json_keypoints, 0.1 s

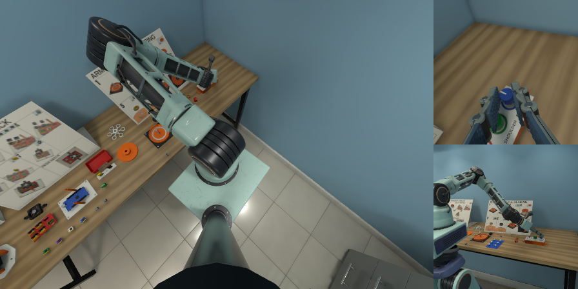R 439 -443 70, 44 -64 -63, -81 -58 1, 22. Base. Camera -45 92 735, 23 -28 -93, -78 -63 0
{"arm": {"points": [386.0, -366.7, 145.7, 456.2, -431.0, 69.7, 422.5, -455.1, 70.3]}, "base": [0.0, 0.0, 0.000]}

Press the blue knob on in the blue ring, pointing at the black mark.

{"arm": {"points": [387.1, -366.5, 140.5, 452.7, -434.1, 64.7, 428.3, -451.6, 65.2]}, "base": [0.0, 0.2, 0.000]}
